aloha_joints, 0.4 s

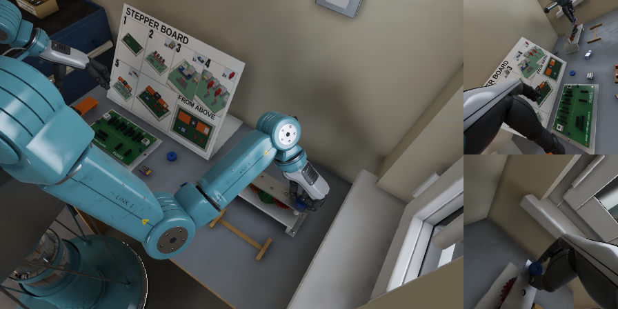R joints 5 26 35 95 -15 -99 69, 280 -636 117, 0 0 -100, -32 -95 0, 15, tips 13 26 125, 15 67 126, 7 45 69. L joints 39 20 -59 119 33 -80 18, 367 -15 180, 0 0 -100, -59 80 0, 96, tips 15 12 123, 21 -106 124, 4 -106 125. Torso joints 405. Base. Camera -119 -539 786, 57 12 -81, 31 -95 7
[0.675, 0.355, -1.022, 2.077, 0.575, -1.392, 0.315, 1.00, 0.015, 0.012, 0.123, 0.021, -0.106, 0.124, 0.004, -0.106, 0.125, 0.083, 0.453, 0.605, 1.656, -0.265, -1.734, 1.202, 0.16, 0.013, 0.026, 0.125, 0.015, 0.067, 0.126, 0.007, 0.045, 0.069, 0.405, 0.000, 0.000, 0.000]

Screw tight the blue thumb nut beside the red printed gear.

[0.675, 0.355, -1.022, 2.077, 0.575, -1.392, 0.315, 1.00, 0.015, 0.012, 0.123, 0.021, -0.106, 0.124, 0.004, -0.106, 0.125, 0.085, 0.454, 0.605, 1.655, -0.264, -1.735, 1.202, 0.11, -0.002, 0.030, 0.125, 0.031, 0.063, 0.126, 0.007, 0.045, 0.069, 0.405, 0.000, 0.000, 0.000]
